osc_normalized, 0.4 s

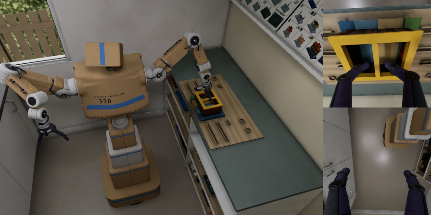R 255 -381 268, 0 0 -100, 0 100 0, 126, tips 0 -74 146, 0 74 147. L 28 663 127, 1 24 -97, -100 1 -1, 36, tips 0 26 146, 0 -26 146. Base. Camera 1195 -5 1390, -67 18 -72, 26 96 -1

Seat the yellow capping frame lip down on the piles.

[0.000, 0.000, 0.000, 0.000, 0.000, 0.000, -1.00, 0.000, 0.000, 0.000, 0.000, 0.000, 0.000, -0.005, -0.031, 0.169, 0.000, 0.000, 0.000, 0.43, 0.000, 0.000, 0.000, 0.000, 0.000, 0.000, 0.000, 0.000, 0.000]
